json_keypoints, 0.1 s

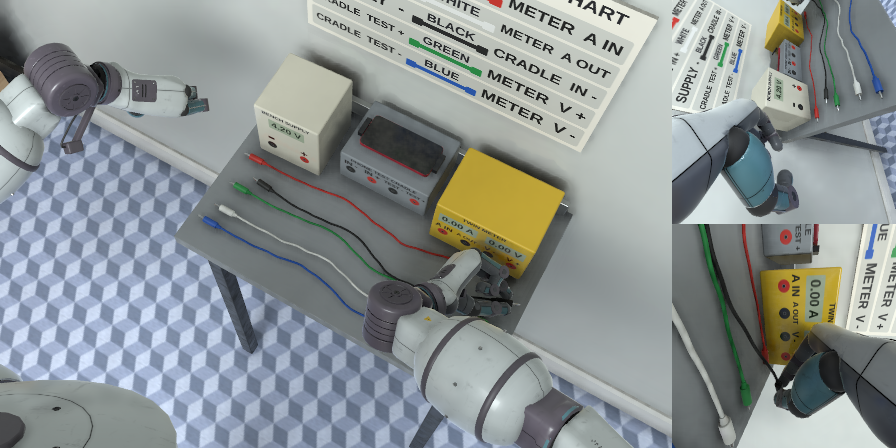R 667 -262 52, 22 -79 -57, 97 22 8, 0, tips 21 44 153, 25 71 155, 9 54 84. L 678 395 141, 43 24 -87, -49 87 0, 19, tips 24 -30 133, 26 -85 135, 9 -54 93. Base. Camera 156 -221 1290, 36 20 -91, 49 -87 0
{"right": {"points": [640.6, -167.4, 120.5, 657.7, -264.2, 51.1, 677.1, -259.9, 52.7], "thumb": [20.8, 43.8, 153.2], "index": [24.6, 70.5, 155.4], "middle": [8.6, 54.4, 84.2]}, "left": {"points": [626.6, 365.9, 244.9, 668.7, 412.3, 140.6, 687.9, 378.2, 140.6], "thumb": [24.0, -30.3, 133.3], "index": [25.6, -85.1, 134.7], "middle": [8.8, -54.4, 93.0]}, "base": [0.0, 0.0, 0.000]}

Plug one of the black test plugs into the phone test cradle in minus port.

{"right": {"points": [636.9, -157.8, 131.6, 657.1, -254.0, 61.9, 676.4, -249.1, 63.8], "thumb": [21.7, 49.2, 151.9], "index": [25.4, 64.5, 153.7], "middle": [8.6, 54.4, 84.3]}, "left": {"points": [626.7, 366.0, 244.8, 668.7, 412.4, 140.6, 688.0, 378.1, 140.5], "thumb": [23.9, -30.2, 133.3], "index": [25.6, -85.2, 134.7], "middle": [8.8, -54.5, 93.1]}, "base": [0.1, 0.0, 0.000]}
